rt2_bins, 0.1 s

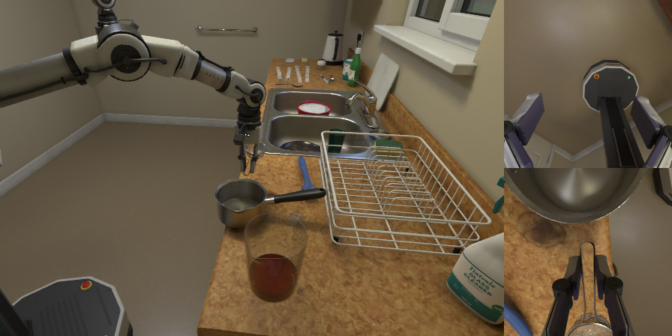R 693 -417 78, -8 -7 -99, -63 78 0, 17. L 563 247 280, 0 0 -100, 0 -100 0, 96. Camera 242 -1002 537, 53 66 -53, 78 -62 1

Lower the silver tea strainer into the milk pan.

0 122 117 137 123 134 141 254 128 128 128 128 128 128 0
